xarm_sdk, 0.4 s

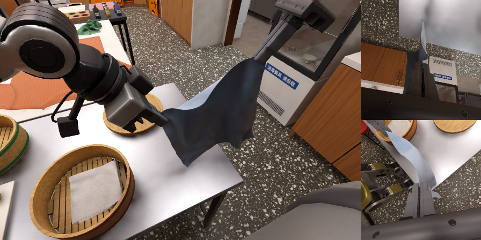R 335 -303 1158, 11 48 -87, 87 -47 -15, 2. L 344 -89 1066, 1 -54 -84, 100 2 0, 2. Base. Head -24 48. Camera 112 -32 1323, 61 -27 -74, -41 -91 0
right.set_servo_cartesian([335.4, -303.3, 1157.8, -170.2, -27.6, 56.9])
right.set_gripper_position(13)
left.set_servo_cartesian([344.1, -88.8, 1065.6, 179.9, 32.9, 91.1])
left.set_gripper_position(14)
base.move(0.0, 0.0, 0.0)
head.move(-24.0, 48.1)

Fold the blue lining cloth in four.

right.set_servo_cartesian([323.6, -315.1, 1128.2, -173.4, -33.8, 71.7])
right.set_gripper_position(0)
left.set_servo_cartesian([325.6, -80.9, 1082.7, 179.8, 19.6, 91.1])
left.set_gripper_position(0)
base.move(-0.3, 0.0, 0.0)
